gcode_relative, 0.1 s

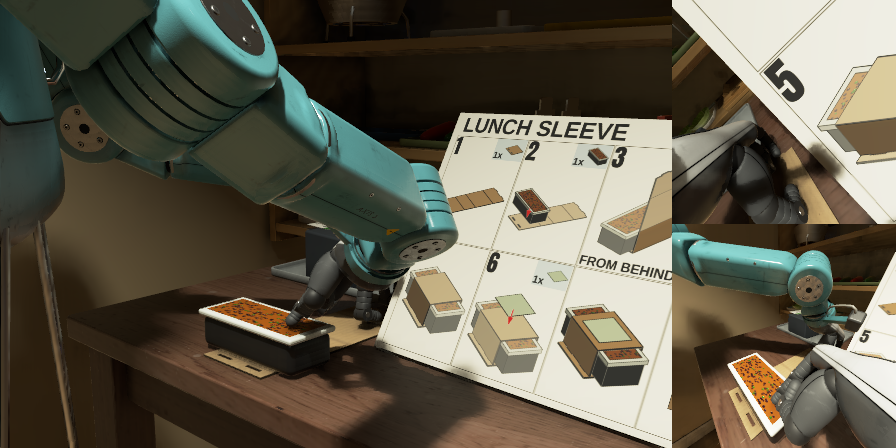R 361 121 57, -57 30 -76, 45 89 1, 0, tips 21 44 80, 18 44 123, 6 44 74. L 501 250 -1, -9 -6 -99, -83 -54 11, 27, tips 17 -18 107, 16 -79 107, 7 -43 75. Base. Camera 236 -647 310, 21 96 -19, 98 -22 -1

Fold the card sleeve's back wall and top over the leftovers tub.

T1 M100 (index) 1.1 -0.9 -0.6
T2 G91 G1 X-0.3 Y-0.1 Z0.3 A0.0 B0.0 C0.0 S24.6
